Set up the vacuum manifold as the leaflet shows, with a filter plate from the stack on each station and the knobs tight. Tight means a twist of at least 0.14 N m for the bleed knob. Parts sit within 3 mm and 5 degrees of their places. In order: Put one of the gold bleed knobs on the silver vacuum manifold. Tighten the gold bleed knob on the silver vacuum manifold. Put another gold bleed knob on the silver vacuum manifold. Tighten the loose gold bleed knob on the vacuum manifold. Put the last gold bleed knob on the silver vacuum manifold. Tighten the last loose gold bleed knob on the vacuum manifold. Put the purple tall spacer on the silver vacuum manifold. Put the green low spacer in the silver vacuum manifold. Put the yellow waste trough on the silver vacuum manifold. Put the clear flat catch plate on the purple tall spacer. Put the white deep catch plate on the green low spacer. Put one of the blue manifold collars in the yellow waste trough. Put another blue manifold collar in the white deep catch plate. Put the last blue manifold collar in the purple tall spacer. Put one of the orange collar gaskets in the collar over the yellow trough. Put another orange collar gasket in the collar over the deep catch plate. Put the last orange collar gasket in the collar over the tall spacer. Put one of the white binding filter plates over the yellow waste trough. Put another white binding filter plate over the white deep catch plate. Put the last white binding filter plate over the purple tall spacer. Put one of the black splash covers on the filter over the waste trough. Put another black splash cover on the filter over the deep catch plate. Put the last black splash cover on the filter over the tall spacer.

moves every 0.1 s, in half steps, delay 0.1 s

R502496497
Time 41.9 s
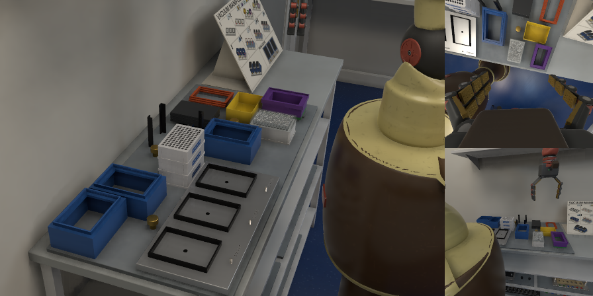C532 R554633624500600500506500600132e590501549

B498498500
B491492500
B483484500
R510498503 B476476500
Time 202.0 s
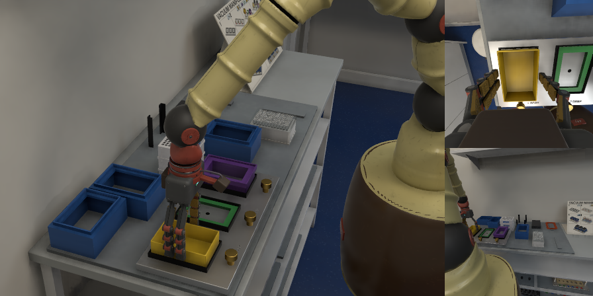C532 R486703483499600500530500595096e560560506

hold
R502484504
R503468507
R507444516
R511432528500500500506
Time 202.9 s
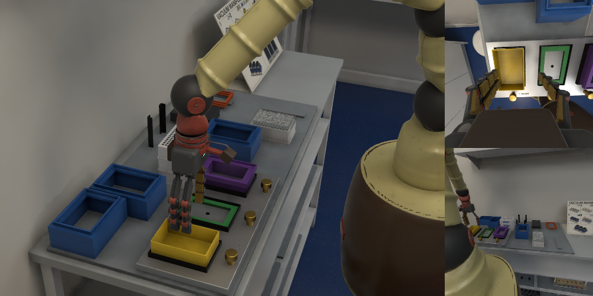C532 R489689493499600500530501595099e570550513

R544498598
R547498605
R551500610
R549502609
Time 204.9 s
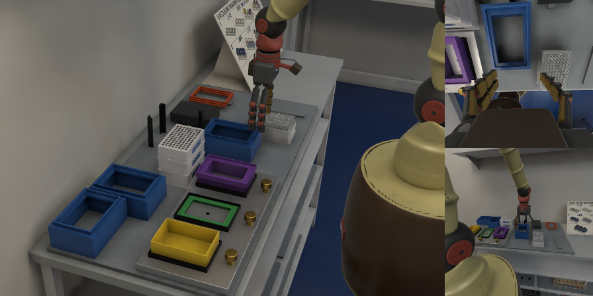C532 R535691601499600499530502595102e592545557

R537506583
R534514567
R524524549
R517532534
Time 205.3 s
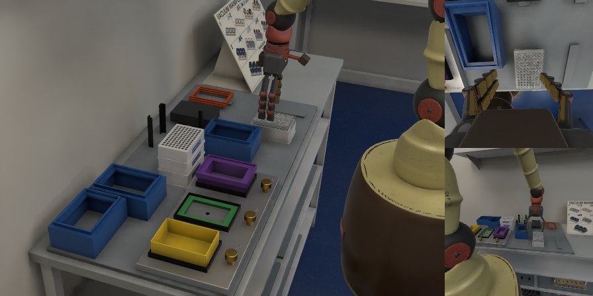C532 R542693617499600499530501595102e592548566

R508526519
R505516508
R503504499501500498500
hold
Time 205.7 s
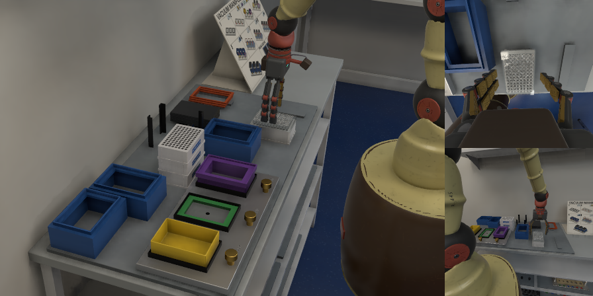C532 R544698621499600500530501595102e590551569

hold
hold
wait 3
R501498494
hold
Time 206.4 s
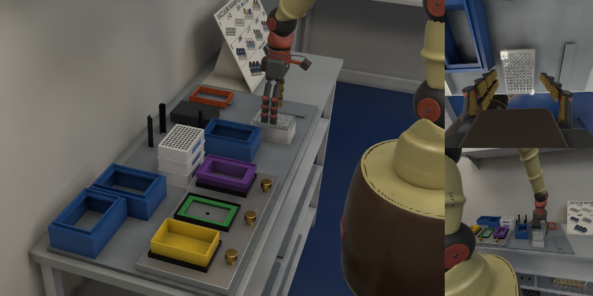C532 R544698621500600500530500595102e590551569

hold
hold
R504504500502502501500
R507510500
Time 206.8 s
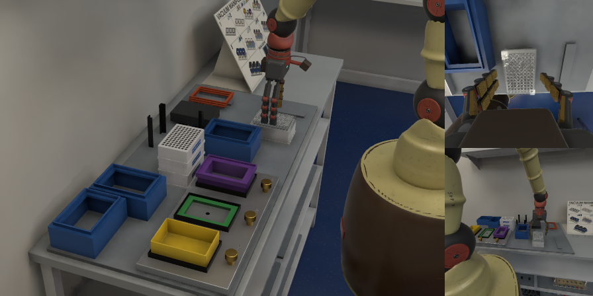C532 R544699620500600500531500595102e590551569

R507512500
R503508499
R501504498
hold
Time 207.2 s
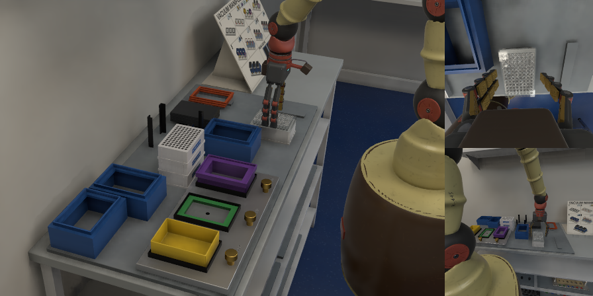C532 R544702621500600500531500595102e589552570

R501498498
R501496498500500500473
hold
hold
hold
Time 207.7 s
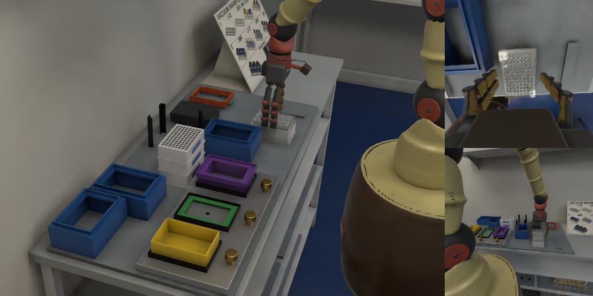C532 R544702621500600500531500595099e589552570

hold
hold
hold
hold
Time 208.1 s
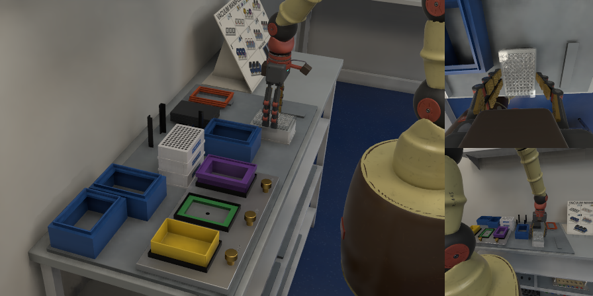C532 R544702621500600500531500595081e589552570

hold
hold
hold
R504490498
R504480498
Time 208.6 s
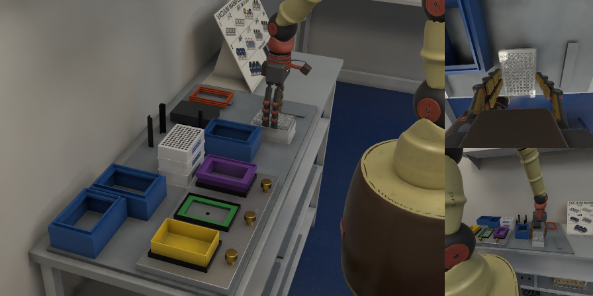C532 R544701621500600500531500595081e590552570

R504470498
R504468498
R503474499
R503480499
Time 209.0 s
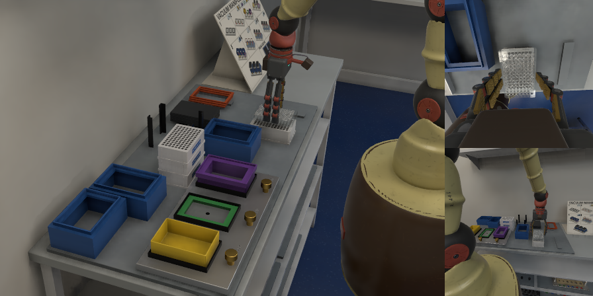C532 R545696621500600500531500595081e592549567

hold
R501494498
R501496498
hold
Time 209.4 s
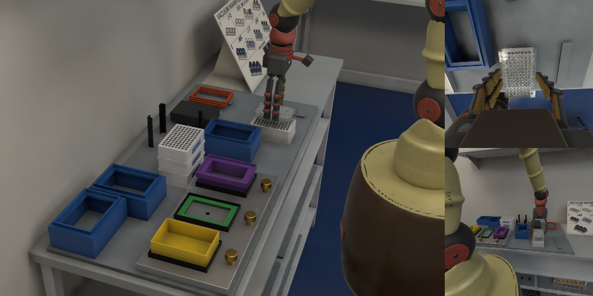C532 R545695621500600500531500595081e592549567

hold
R498488492
R496480484
R488472469
R482470456
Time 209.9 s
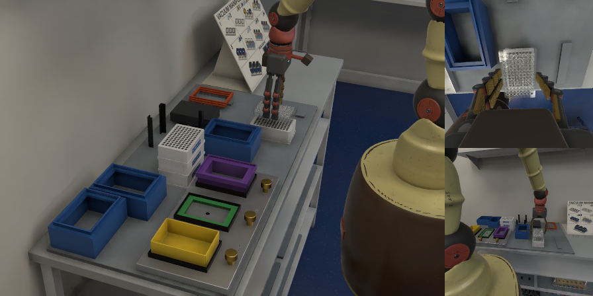C532 R544693619500600500531500595081e593547564

R469476442
R464490427
R457498412
R455500401
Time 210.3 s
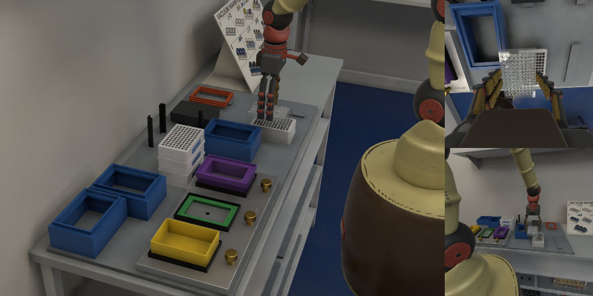C532 R537690607500600501531499595081e591545557

R453500392
R452500390
R450500389
R450502389
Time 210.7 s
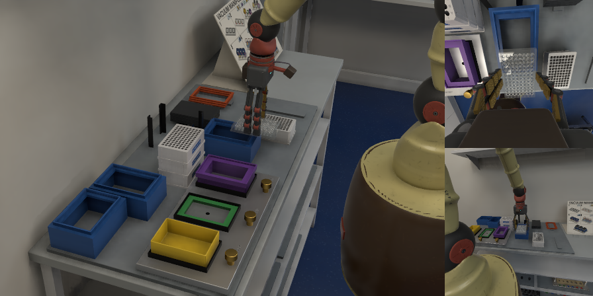C532 R527691585500600501531499595081e588544548

R449502390
R450502396
R454500405
R460498418
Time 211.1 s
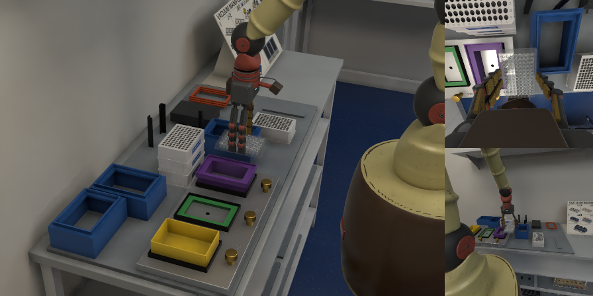C532 R516692564500600501531499595081e583545540

R468498432
R475500448
R483504466
R491508480
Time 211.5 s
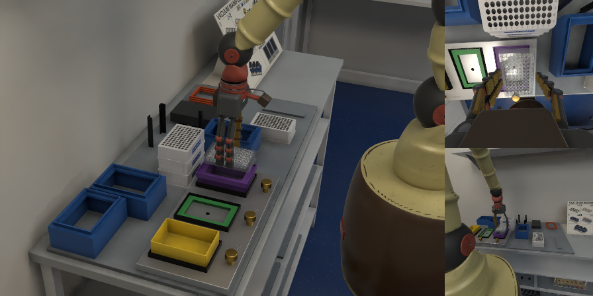C532 R510692551500600501531499595081e580546536

R498512492
R501510498
R502504501
hold
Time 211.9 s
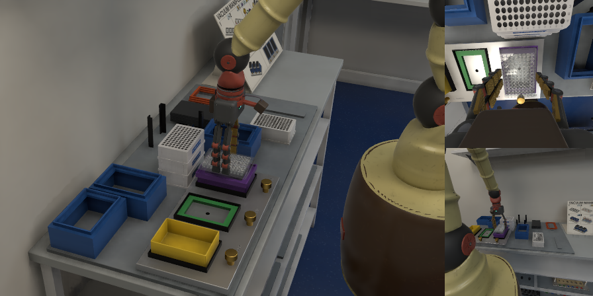C532 R508695549500600500531500595081e578547536

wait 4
R502498501
R502498504
hold
hold
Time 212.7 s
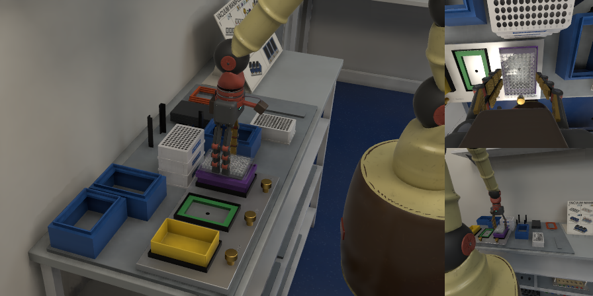C532 R508695549500600500531500595081e578547536

hold
hold
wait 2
R504502500
R506508501
